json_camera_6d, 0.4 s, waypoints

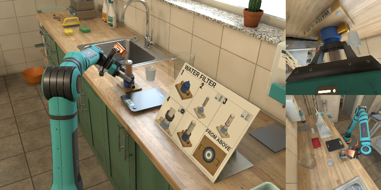R -73 -98 1583, 82 51 27, 3 -50 86, 58. Base. Camera 771, 0 -87 -50
{"arm": {"position": [-0.073, -0.098, 1.583], "rotation": [-0.572, 0.700, 0.427, 0.028, -0.504, 0.863], "gripper": 0.058}, "base": [0.000, 0.000, 0.000]}

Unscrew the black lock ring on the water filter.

{"arm": {"position": [-0.073, -0.097, 1.582], "rotation": [-0.552, 0.788, 0.273, -0.269, -0.479, 0.836], "gripper": 0.048}, "base": [0.000, 0.000, 0.000]}
